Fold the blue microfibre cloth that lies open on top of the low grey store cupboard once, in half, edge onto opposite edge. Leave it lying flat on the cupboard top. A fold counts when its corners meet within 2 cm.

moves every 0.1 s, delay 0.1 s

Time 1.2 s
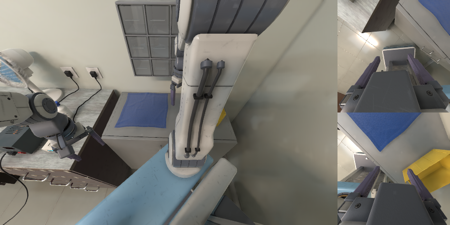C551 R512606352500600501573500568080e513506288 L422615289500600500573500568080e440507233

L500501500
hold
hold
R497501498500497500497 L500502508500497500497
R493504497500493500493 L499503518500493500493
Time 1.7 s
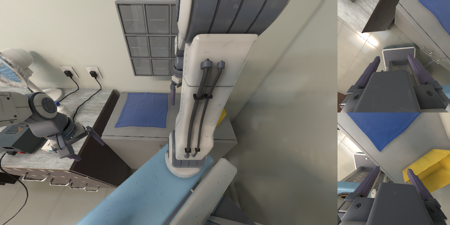C551 R512606352500600500573500569077e513506288 L422616289500600500572500569080e440508234

R487508495500488500500 L498507532500488500500
R483513493500485500494 L497510541500485500494
R479519491500483500500 L496515550500483500500
R477524490500482500495 L496518554500482500495
R477528490500481500500 L496522556501482500500
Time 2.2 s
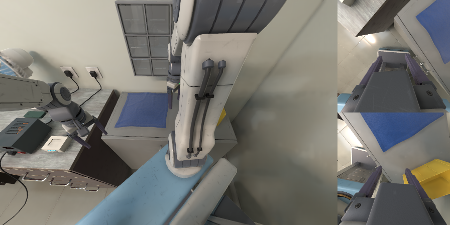C551 R505612349500600501556499583062e512506289 L421621307500600499556501583062e436513251

R477532490500481500495 L497525556501482500495
R478535491500481501500 L497528555501482500500
R478539491499481501495 L497531553501481500495
R480543492499481501500 L496534550501480500500
R481547492500480500495 L497537546501480500495
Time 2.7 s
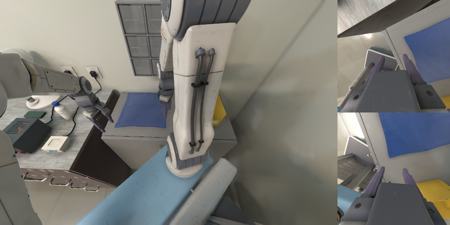C551 R495628345500600500530500595052e508508300 L419633331500600499530500595052e433527273

R485546493500481500500 L497536538501481500500
R488543494500483500500 L498534528501483500500
R493535496500486501500 L499527518501486500500
R496527498500489501497 L500522510500489500497
R498518499501493501500 L500515505500492500500
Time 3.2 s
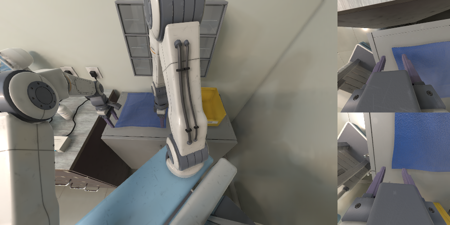C551 R490646343500600499505501600044e500515316 L418647343500600500506500600044e431541284

R499512500501495500500 L499510503
R500507500 L499505501501498500500
R500503500500499500500
hold
hold
